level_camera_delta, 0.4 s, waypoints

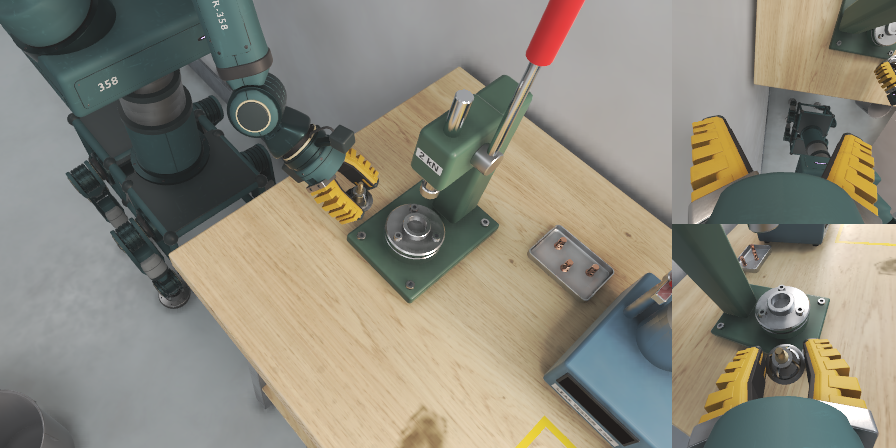R 75 654 438, 73 61 -30, -38 0 -92, 40. L 226 413 708, 0 100 0, -75 0 -66, 87. Camera 730, 5 86 51, 100 -6 0

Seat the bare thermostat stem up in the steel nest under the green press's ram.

R554477478500511500494 L500500500500500500501
